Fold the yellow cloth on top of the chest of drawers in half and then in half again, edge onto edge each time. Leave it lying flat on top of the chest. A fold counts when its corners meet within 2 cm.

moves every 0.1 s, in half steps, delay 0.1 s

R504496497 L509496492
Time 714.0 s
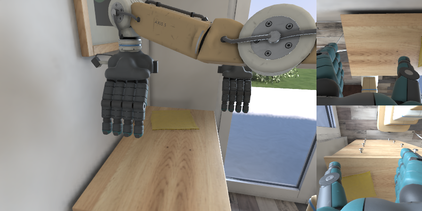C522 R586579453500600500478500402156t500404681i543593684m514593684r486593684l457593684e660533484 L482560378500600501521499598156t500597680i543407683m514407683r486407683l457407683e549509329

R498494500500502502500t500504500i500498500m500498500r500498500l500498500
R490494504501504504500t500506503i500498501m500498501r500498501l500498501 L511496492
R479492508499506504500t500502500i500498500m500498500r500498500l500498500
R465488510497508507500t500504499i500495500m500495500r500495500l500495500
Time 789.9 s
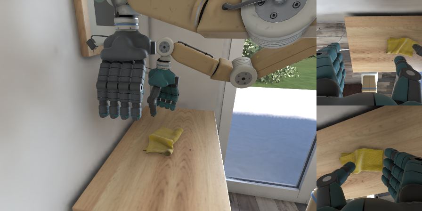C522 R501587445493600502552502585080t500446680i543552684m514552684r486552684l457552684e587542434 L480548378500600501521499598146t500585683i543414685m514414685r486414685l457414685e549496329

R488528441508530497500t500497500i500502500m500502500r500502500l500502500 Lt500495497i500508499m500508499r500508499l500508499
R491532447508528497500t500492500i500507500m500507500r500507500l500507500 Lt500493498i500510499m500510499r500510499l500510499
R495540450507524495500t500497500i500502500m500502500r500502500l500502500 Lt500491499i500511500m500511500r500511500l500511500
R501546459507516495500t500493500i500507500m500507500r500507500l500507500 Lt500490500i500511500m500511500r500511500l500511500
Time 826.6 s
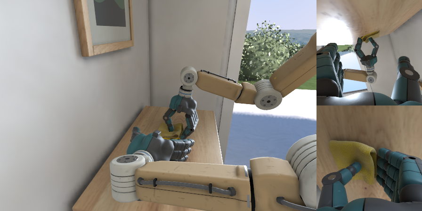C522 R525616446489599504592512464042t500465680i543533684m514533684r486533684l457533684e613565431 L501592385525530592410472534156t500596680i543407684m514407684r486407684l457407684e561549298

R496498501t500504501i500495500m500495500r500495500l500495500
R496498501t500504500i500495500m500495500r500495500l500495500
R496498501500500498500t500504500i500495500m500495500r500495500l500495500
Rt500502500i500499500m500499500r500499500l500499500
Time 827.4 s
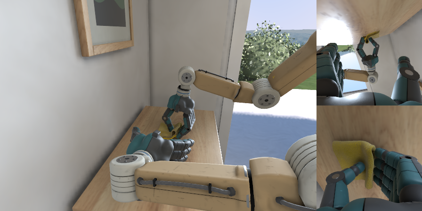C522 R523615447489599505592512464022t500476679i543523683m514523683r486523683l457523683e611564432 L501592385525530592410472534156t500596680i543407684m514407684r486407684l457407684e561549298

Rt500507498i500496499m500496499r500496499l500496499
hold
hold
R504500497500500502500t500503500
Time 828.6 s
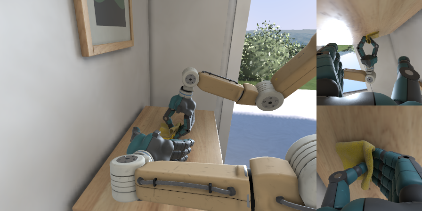C522 R522616447482598507591519463010t500482678i543519682m514519682r486519682l457519682e615566431 L501592385525530592410472534156t500596680i543407684m514407684r486407684l457407684e561549298

hold
hold
R502494498
R500484498501498504500
R495466497503498508500
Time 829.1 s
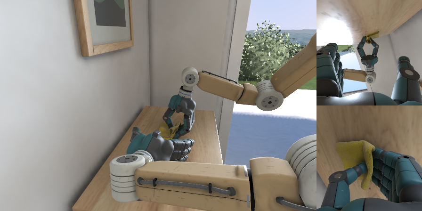C522 R522615447482598507591520463010t500482678i543519682m514519682r486519682l457519682e614566431 L501592385525530592410472534156t500596680i543407684m514407684r486407684l457407684e561549298

R493450497504500511500
R489438504506502509500
R484436513i500499500m500499500r500499500l500499500
R472436515502500502500
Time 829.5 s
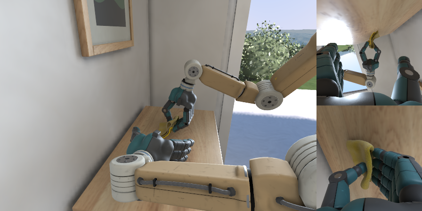C522 R519605448475596510589527464010t500482678i543518682m514518682r486518682l457518682e615566432 L501592385525530592410471534156t500596680i543407684m514407684r486407684l457407684e561550298

R464438512500500502500t500502500
R461440511i500499500m500499500r500499500l500499500
R465442508
R475456506i500498500m500498500r500498500l500498500
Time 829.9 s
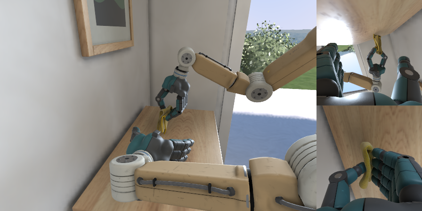C522 R511592452475596510589527464010t500482678i543518682m514518682r486518682l457518682e606558437 L501592385525530592410472534156t500596680i543407684m514407684r486407684l457407684e561550298

R487472504t500503499
R496486501
hold
hold
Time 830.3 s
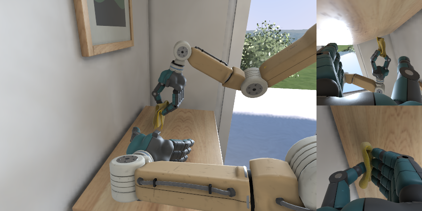C522 R508588453475596510589527464009t500482678i543517683m514517683r486517683l457517683e602554438 L501592385525530592410472534156t500596680i543407684m514407684r486407684l457407684e562550298

hold
hold
R502496498
R502496500
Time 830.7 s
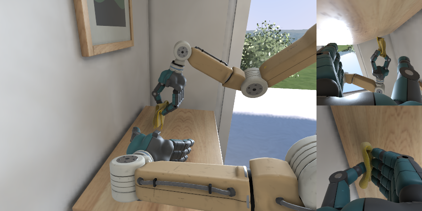C522 R508588453475596510589527464009t500482678i543517683m514517683r486517683l457517683e602554438 L501592385525530592410472534156t500596680i543407684m514407684r486407684l457407684e561550298

hold
hold
hold
hold
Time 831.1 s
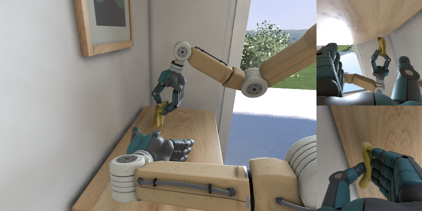C522 R508588453475596510589527464009t500482678i543517683m514517683r486517683l457517683e602554438 L501592385525530592410472534156t500596680i543407684m514407684r486407684l457407684e561550298

hold
hold
hold
hold
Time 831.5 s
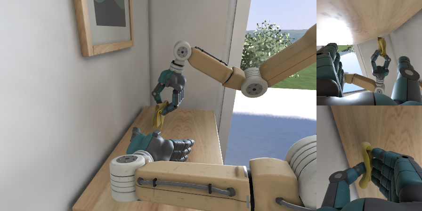C522 R508588453475596510589527464009t500482678i543517683m514517683r486517683l457517683e602554438 L501592385525530592410472534156t500596680i543407684m514407684r486407684l457407684e561550298

hold
hold
hold
hold
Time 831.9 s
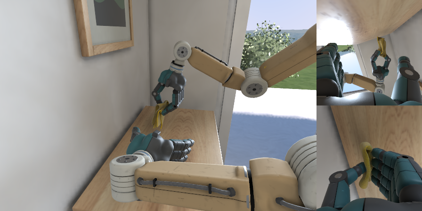C522 R508588453475596510589527464009t500482678i543517683m514517683r486517683l457517683e602554438 L501592385525530592410472534156t500596680i543407684m514407684r486407684l457407684e561550298

hold
hold
hold
hold
